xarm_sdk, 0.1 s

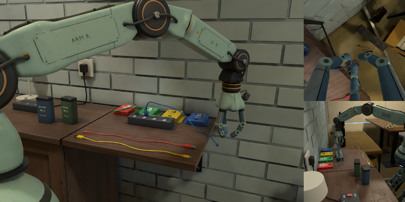R 469 -473 820, 3 -1 -100, -94 -33 -2, 22, tips 0 -19 147, 16 9 147, -17 10 147. Base. Camera -418 -411 1159, 94 22 -26, 23 -97 1
arm.set_servo_cartesian([469.4, -472.9, 819.9, -178.7, -0.9, -70.5])
arm.set_gripper_position(131)
arm.move_thumb(0.0, -18.7, 147.1)
arm.move_index(16.3, 9.5, 146.7)
arm.move_middle(-16.7, 9.8, 146.9)
base.move(0.0, 0.0, 0.0)

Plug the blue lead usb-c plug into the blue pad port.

arm.set_servo_cartesian([471.6, -469.9, 820.9, -180.3, -0.1, -72.5])
arm.set_gripper_position(133)
arm.move_index(17.0, 9.5, 146.8)
arm.move_middle(-16.7, 9.9, 146.8)
